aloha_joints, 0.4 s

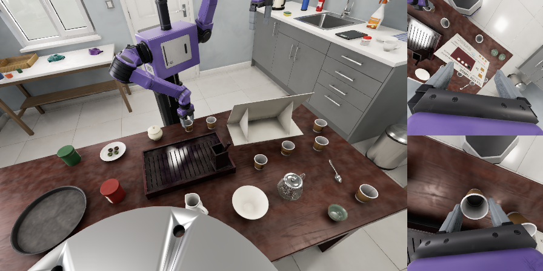R joints 109 33 40 125 -85 -57 97, 352 -142 63, 0 0 -100, -12 99 0, 60. L joints 159 2 5 62 37 -120 45, 529 232 559, 0 0 -100, 0 100 0, 94. Torso joints 781. Base. Camera 1144 -598 834, -58 41 -70, 64 76 -8
[2.778, 0.032, 0.095, 1.087, 0.647, -2.091, 0.782, 1.00, 1.898, 0.580, 0.693, 2.182, -1.483, -0.998, 1.694, 0.64, 0.781, 0.000, 0.000, 0.000]

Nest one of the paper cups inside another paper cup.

[2.779, 0.032, 0.096, 1.086, 0.649, -2.094, 0.784, 1.00, 1.991, 0.624, 0.724, 2.244, -1.374, -1.062, 1.672, 0.62, 0.780, 0.000, 0.000, 0.000]
